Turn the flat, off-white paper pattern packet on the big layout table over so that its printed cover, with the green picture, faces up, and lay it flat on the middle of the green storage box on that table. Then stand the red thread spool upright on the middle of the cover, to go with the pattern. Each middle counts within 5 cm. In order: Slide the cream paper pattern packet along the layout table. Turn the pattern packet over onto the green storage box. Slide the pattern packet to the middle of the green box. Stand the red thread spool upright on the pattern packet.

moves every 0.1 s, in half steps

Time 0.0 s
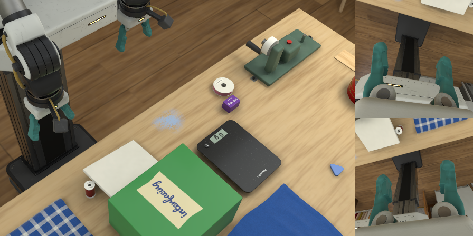C553 R452699385500600501428500431072e411610441 L492696450501600500428500431072e466607515

R500498502500500500460 L500498502
R500504502498496500500
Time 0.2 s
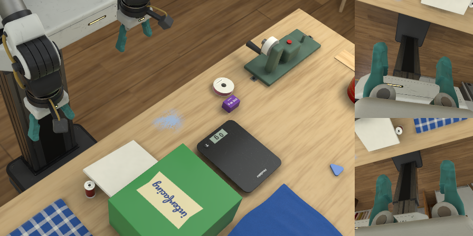C553 R452699385500600500428500431072e411610441 L492696450501600500428500431072e466607515

R502514502494490497500
R504532501487480492500 L497500504
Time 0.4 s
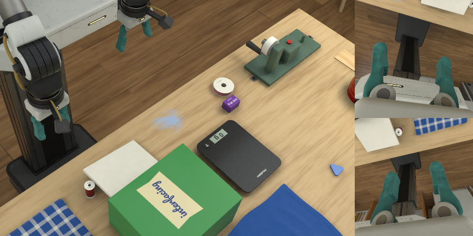C553 R453701385501600498431500428033e411610441 L492696450501600500428500431072e466607515

R508554499478468488500
R512576500470456487500
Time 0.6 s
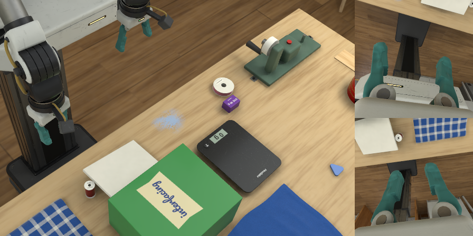C553 R454708384506599490440496420032e411610440 L492696450501600500428500431072e466607515

R514592500462446486500
R514594500458440485500 L500498502
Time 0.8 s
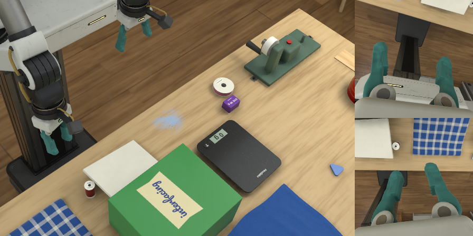C553 R455717384513597480456487411032e413611438 L492696450501600500428500431072e466607515

R512588504456436485500
R507580507457436487500
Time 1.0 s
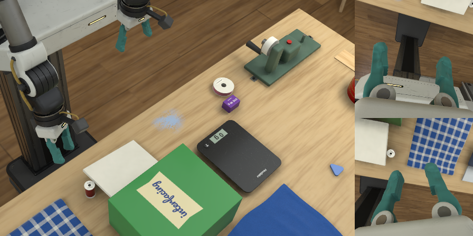C553 R457726384523592470475475406032e416613435 L492696450501600500428500431072e466607515

R504572511459434490500
R502566512459434491500
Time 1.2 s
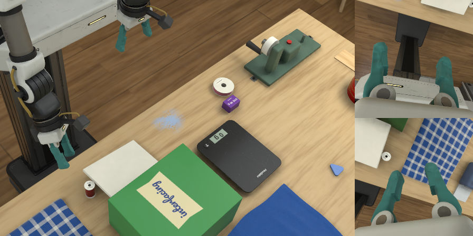C553 R457734385533587464495463407032e421616432 L492696450501600500428500431072e466607515

R499564516459432490500
R497560518457434489500
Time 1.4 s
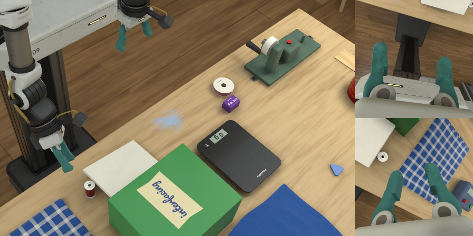C553 R457740386544581462514451414032e428621428 L492696450501600500428500431072e466607515

R495560519457436487500
R494560523455436487500
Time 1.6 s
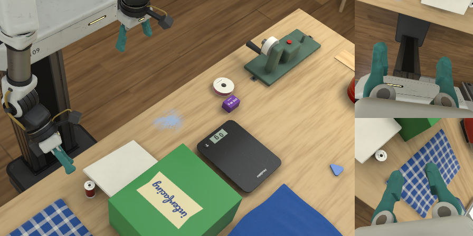C553 R457745388553575461527442423032e435629422 L492696450501600500428500431072e466607515

R492560525456438485500
R491560531454438481500
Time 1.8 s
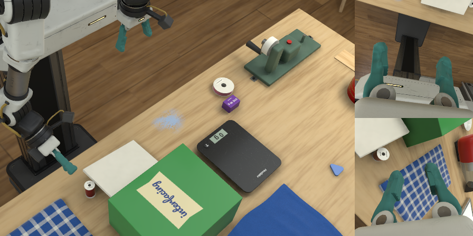C553 R457752390567565464540427445032e440640416 L492696450501600500428500431072e466607515

R488560535455440477500
R488556541455442475500
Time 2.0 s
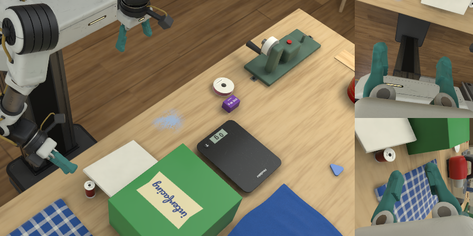C553 R456758394579554470544417465032e444653410 L492696450501600500428500431072e466607515

R485554546456442471500e500646464
R484550548459444467500
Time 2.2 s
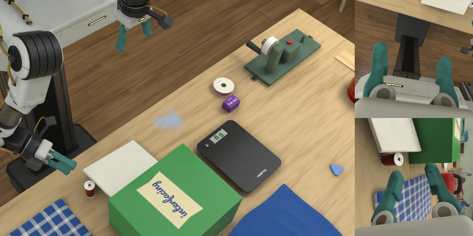C553 R455763398588542480540409486032e444668407 L492696450501600500428500431072e465607515

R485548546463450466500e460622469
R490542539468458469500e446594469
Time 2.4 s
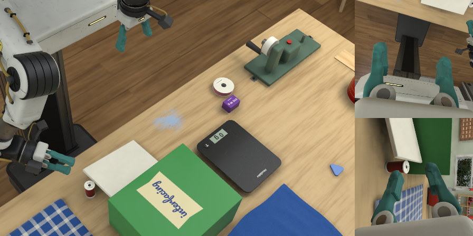C553 R453768403595530491530405504032e441680404 L492696450501600500428500431072e465607515

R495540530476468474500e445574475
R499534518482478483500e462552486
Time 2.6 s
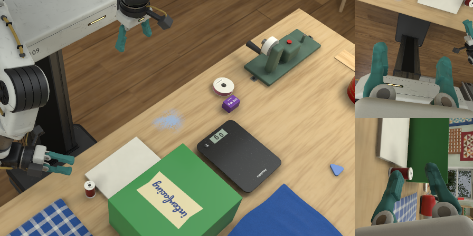C553 R453772405598521498521403514032e436688401 L491696450501600500428500431072e466607515

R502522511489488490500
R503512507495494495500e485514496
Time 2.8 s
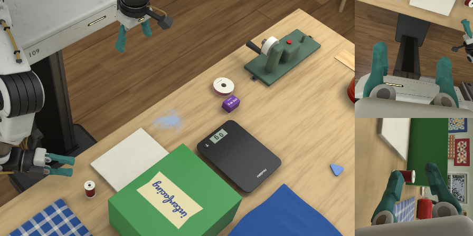C553 R453774406598518501518403517032e433692401 L491696450501600500428500431072e465607515

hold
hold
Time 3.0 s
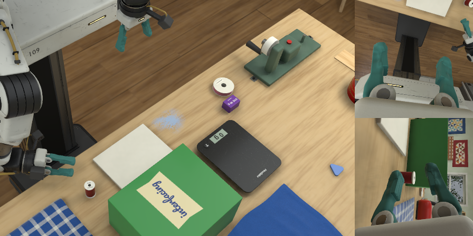C553 R454775406598517502517403518032e432692400 L492696450501600500428500431072e466607515

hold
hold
